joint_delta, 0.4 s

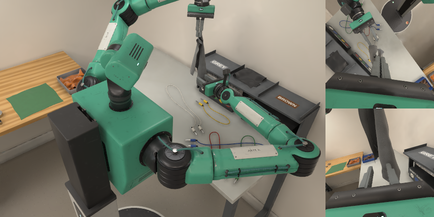R joints 90 38 -94 115 124 -3 -35, 548 79 1152, 20 97 -11, 98 -20 -3, 34. L joints 126 28 -92 76 131 -110 -83, 556 133 1354, -16 -14 -98, -63 77 0, 2. Torso joints 642. Base. Camera -308 -653 1891, 49 59 -64, 77 -64 0

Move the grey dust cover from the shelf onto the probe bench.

R594466394520578603478487 L500501500500500500500498 B500500500
